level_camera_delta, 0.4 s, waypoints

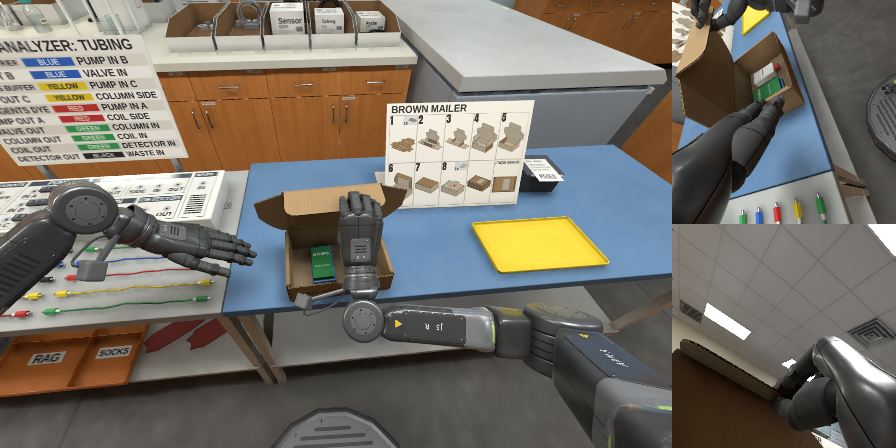R 20 375 400, -9 12 99, 4 -99 12, 0, tips 15 37 124, 21 49 125, 4 51 123, -12 51 120, -27 56 108. L -271 473 293, -9 100 -3, -94 -9 -32, 30, tips 55 -104 74, 26 -144 97, 4 -153 102, -18 -145 97, -40 -121 88. Base. Head -3 46. Camera 1397, 0 74 67, 100 0 0

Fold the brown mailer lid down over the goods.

R500506501501500500500t503519493i500493497m500497499r500498499l500499500 L500500500500500500501t509508505i500504506m500503503r500501501l499498497 E499500
